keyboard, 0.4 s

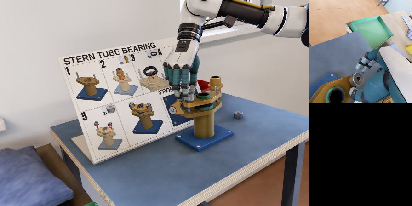R 69 232 688, 1 100 0, -50 1 -87, 40, tips 15 19 124, 24 74 125, 7 75 126, -10 40 66, -21 39 60. Base. Camera 383, -3 34 94, 100 9 0

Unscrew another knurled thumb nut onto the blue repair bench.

> d1 f1 w1 e17
